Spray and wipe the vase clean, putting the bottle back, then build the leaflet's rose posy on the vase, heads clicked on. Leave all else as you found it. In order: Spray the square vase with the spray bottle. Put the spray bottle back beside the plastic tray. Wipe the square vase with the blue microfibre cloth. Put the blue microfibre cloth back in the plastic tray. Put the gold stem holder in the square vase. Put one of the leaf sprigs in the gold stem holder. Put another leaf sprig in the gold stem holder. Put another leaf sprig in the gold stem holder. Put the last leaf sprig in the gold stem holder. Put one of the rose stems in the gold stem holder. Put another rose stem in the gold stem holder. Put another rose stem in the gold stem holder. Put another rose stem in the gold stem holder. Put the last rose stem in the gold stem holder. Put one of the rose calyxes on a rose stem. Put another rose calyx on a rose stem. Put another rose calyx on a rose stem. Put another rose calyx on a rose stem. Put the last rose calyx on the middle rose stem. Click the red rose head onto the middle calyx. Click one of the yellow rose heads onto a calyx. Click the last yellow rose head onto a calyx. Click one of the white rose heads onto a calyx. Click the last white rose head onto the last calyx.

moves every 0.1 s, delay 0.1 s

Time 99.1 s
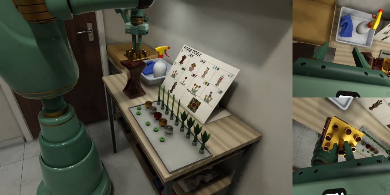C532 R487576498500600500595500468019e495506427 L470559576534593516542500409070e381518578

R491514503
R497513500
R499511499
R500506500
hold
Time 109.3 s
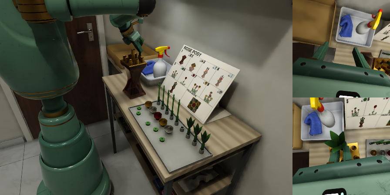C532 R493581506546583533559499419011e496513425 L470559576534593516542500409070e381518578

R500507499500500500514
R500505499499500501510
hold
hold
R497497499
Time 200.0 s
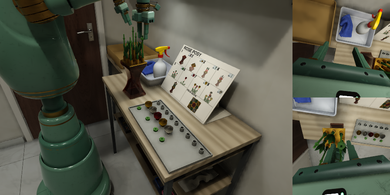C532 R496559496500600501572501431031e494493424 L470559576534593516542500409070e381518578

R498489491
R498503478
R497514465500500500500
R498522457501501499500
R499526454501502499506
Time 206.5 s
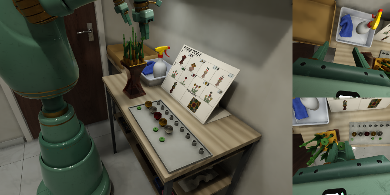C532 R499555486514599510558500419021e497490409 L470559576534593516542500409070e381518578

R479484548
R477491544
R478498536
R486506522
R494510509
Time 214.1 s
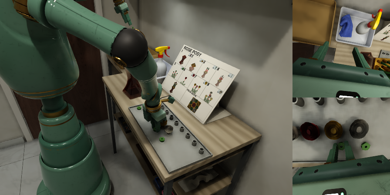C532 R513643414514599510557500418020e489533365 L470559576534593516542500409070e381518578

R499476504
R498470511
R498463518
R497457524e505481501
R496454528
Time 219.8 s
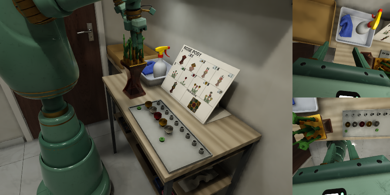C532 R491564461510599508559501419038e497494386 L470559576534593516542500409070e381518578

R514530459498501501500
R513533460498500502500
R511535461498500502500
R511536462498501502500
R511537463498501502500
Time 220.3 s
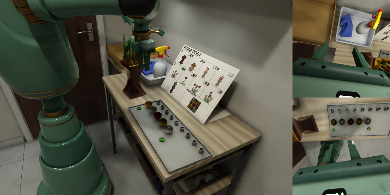C532 R499581439506600505558500419038e493506367 L470559576534593516542500409070e381518578

R512538463
R513537464499500501500
R514536464499500502500
R516535464498501502500
R518534464
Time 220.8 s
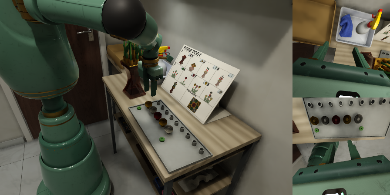C532 R506601420503600502558500418038e487515356 L470559576534593516542500409070e381518578

R519534465499500501500
R520536465499500501500
R518538470
R516540475500500500500e505512510
R511538484500500500500
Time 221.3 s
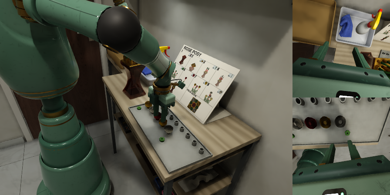C532 R516620402500600500557500418038e485521354 L470559576534593516542500409070e381518578

R505532493
R501519499
hold
R500500500
hold
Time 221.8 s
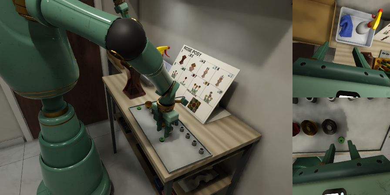C532 R519634398500600500557500418038e488526359 L470559576534593516542500409070e381518578

R500501500
R500509500
R499518500
R499518501
R500514500
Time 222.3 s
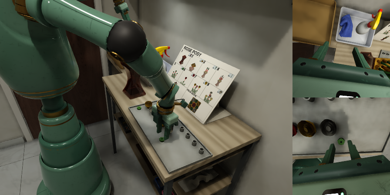C532 R519638397500600500557500418038e488528361 L470559576534593516542500409070e381518578

R500510500
R499508500
hold
R500501500
hold
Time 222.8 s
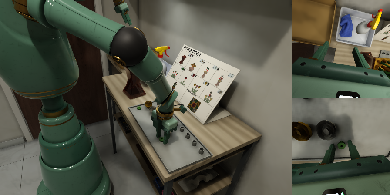C532 R519643398500600500557500418038e489532364 L470559576534593516542500409070e381518578

R500500499500500500462
hold
hold
R499499500
R499494500
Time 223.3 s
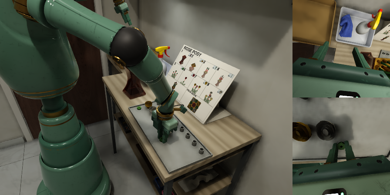C532 R519643398500600500557500418021e489532364 L470559576534593516542500409070e381518578

R499486500
R497479505
R492475512
R485471520
R479465527
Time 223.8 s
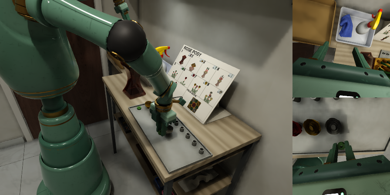C532 R517634401500600500557500418021e488527360 L470559576534593516542500409070e381518578

R477461532e502482497
R476460533
R475460533
R474460534
R474461534
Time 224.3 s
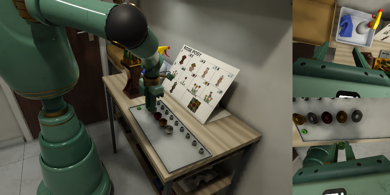C532 R505613417501600500557500418021e488519358 L470559576534593516542500409070e381518578

R474462535
R474463536
R473463537e514481527
R473464537
R473465537
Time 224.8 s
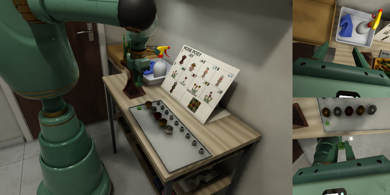C532 R491594436500600500557500418021e493512367 L470559576534593516542500409070e381518578

R474466538500499500500
R475467540
R477467542
R479468542
R481469543
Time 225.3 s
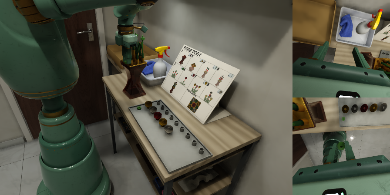C532 R478576457500600500558500418021e499500389 L470559576534593516542500409070e381518578

R484469545501499501500
R488469547
R492470548
R496471548
R498471549
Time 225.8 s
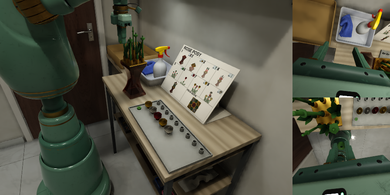C532 R471560481499600500558500419021e496488413 L470559576534593516542500409070e381518578

R500473547
R502477542
R503486530
R502499515
R502506505
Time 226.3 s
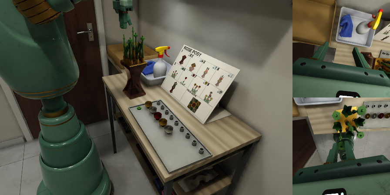C532 R471549502499600500558501419021e488483431 L470559576534593516542500409070e381518578

hold
R500501499500499500500
hold
hold
R499508499
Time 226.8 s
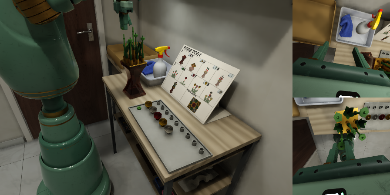C532 R471550503499600500559501419021e488485433 L470559576534593516542500409070e381518578

R498516498
R498517498
R499513499
R500507499
hold
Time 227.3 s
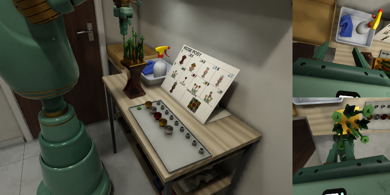C532 R471557502499600500559501419021e489488433 L470559576534593516542500409070e381518578

hold
R500500500
R500501500
R499507500
R499512499
R500510499
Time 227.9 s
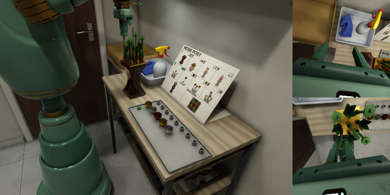C532 R471559502499600500559501419021e489489433 L470559576534593516542500409070e381518578

R500504500500500500514
R499500500500500500510
hold
hold
R500497499
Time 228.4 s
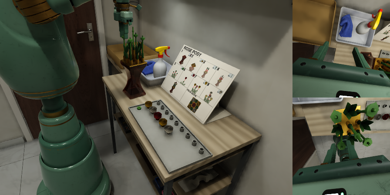C532 R471561502499600500559501419031e489491434 L470559576534593516542500409070e381518578

R500486499
R500476499
R500477497500499500500
R500483491500497500500
R500488477500492500500
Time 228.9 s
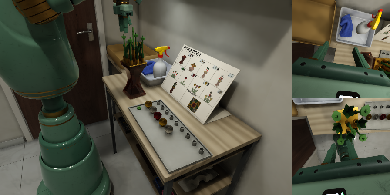C532 R471553501499600501560501420031e489486432 L470559576534593516542500409070e381518578

R499491464499487501500
R497497456498483502500
R495505456498482502500
R495515461498482501500
R495523466498481501507e511522478
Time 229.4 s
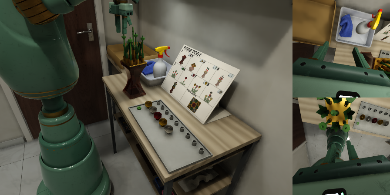C532 R470552482498600499579501438031e494485417 L470559576534593516542500409070e381518578

R496529472497481502500
R498531477498481502500
R501533481498481501500
R504533484498482500500
R507534487498482500500
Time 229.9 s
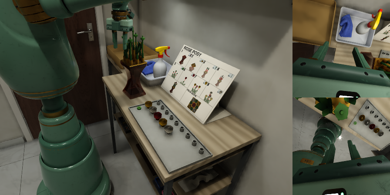C532 R469568469497600494595501469038e499498408 L470559576534593516542500409070e381518578

R508533489498481500500
R510533490498481500500
R511533491498482500500
R512532492498482500500
R513533492498481500500
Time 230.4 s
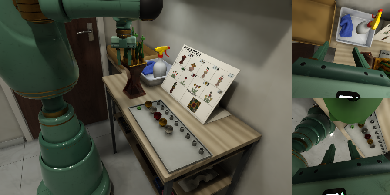C532 R475586464500599490600501503038e500512404 L470559576534593516542500409070e381518578

R514533493499482500500
R515533493499482499500
R515533494499482499500
R515536494499481499500
R515537494499481499500
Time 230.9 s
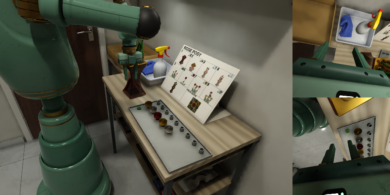C532 R483604461504599487593501536038e499525402 L470559576534593516542500409070e381518578

R515539494499481499500
R514541495499482499500
R513543495499482498500
R510541495500486498500
R507534495500490499500
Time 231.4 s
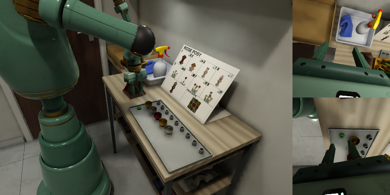C532 R491626458511599486576501565038e495539401 L470559576534593516542500409070e381518578

R504520497
hold
hold
R499499500
hold
hold
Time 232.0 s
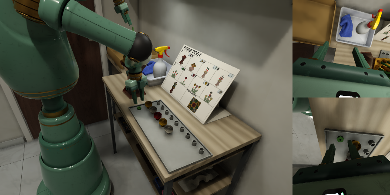C532 R492633457512598487572500569038e493544401 L470559576534593516542500409070e381518578

R499510499
R499519499
R499519499
R500513498
R501509498
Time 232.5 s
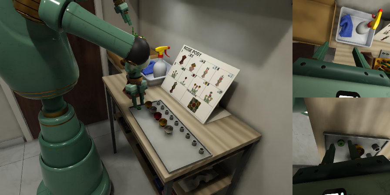C532 R492640457512598487572501569038e492547402 L470559576534593516542500409070e381518578

R501508499
R500505500
hold
hold
R500499499500500500462
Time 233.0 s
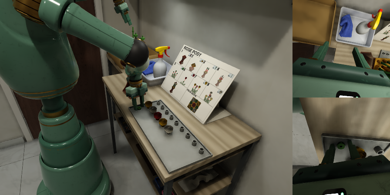C532 R492643456512598487572500569038e490549403 L470559576534593516542500409070e381518578

hold
hold
hold
R499497500
R499484500
R498468500500499500500
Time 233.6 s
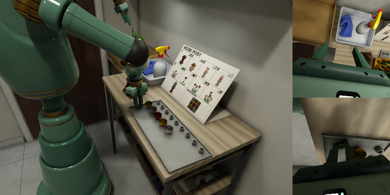C532 R492642456512598487572500569020e491549402 L470559576534593516542500409070e381518578

R494454501500498500500
R490448502500497500500
R486446503500496500500
R484446503499495501500
R484446504499494501500
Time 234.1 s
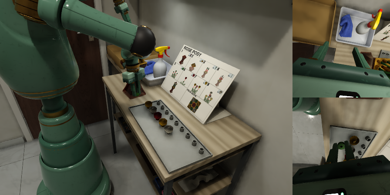C532 R488619457513599489569499572020e496537398 L470559576534593516542500409070e381518578

R483446506499494500500
R483445508499494500500
R482446510499494501500
R482447513500494501500
R482448516500494500500
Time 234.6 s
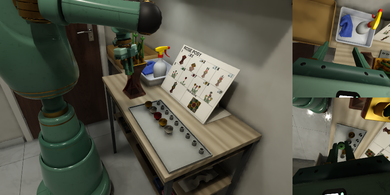C532 R480591460514599490561499579020e500520401 L470559576534593516542500409070e381518578

R483449521500494500500
R484451526499494500500
R489453531499494501500
R494456535500494501500
R502458538501495500500
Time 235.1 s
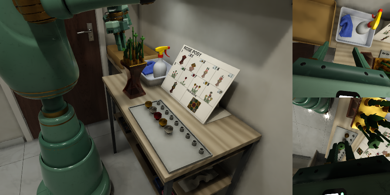C532 R472565472515599491552500586020e498500414 L470559576534593516542500409070e381518578

R509461539501495500500
R516462539501495500500
R519465538501495500500
R520470533501496500500
R518476527501497499500
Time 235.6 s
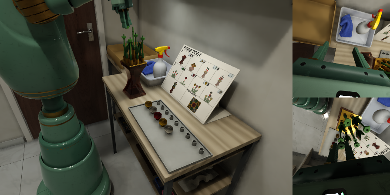C532 R477544492515599493544500590020e492489427 L470559576534593516542500409070e381518578

R512490516501498499500
R506503506
R502506501
hold
hold
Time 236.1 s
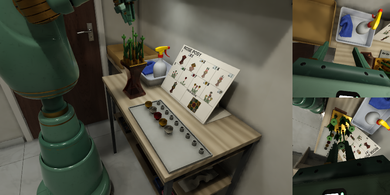C532 R482540500515599494541499591020e489489433 L470559576534593516542500409070e381518578

hold
R501507498e503508499
R502513496e505512498
R502513497e504510498
R500510498e503509499
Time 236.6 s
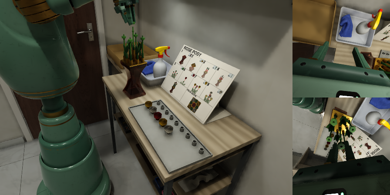C532 R483543500515599494541499591020e490491432 L470559576534593516542500409070e381518578

R499509499e502508500
R499508499
R500505499
hold
hold
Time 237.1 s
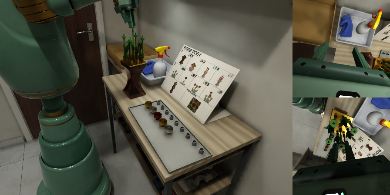C532 R483547499515599494541499591020e491495432 L470559576534593516542500409070e381518578

hold
R500507500
R500513500
R499511500
R499503500500500500515
R499500499500500500511
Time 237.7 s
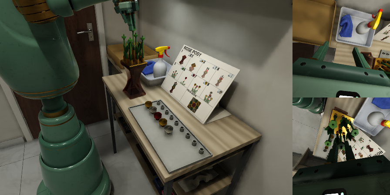C532 R483551499515599494541499591020e492497432 L470559576534593516542500409070e381518578

hold
hold
R499498500
R497487501
R496476501
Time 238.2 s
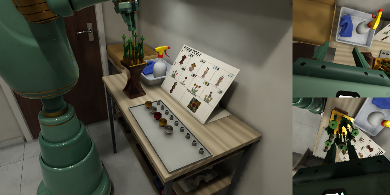C532 R483550499515599494541499591031e492497432 L470559576534593516542500409070e381518578

R498478499
R502487495
R513498484
R523506473
R528514464500502501500
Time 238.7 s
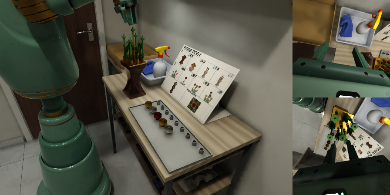C532 R485544495516599494541499591031e492492429 L470559576534593516542500409070e381518578

R528519460501503503500
R526524460501505503500
R523528461501506503520
R517534464501506504500
R513538465502506504500
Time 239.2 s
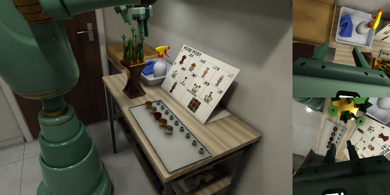C532 R499556475510599496548499588048e499501407 L470559576534593516542500409070e381518578

R510541467502506504500
R509542469502507504500
R509543470502507504500
R509543470502507504500
R510543470503507504500
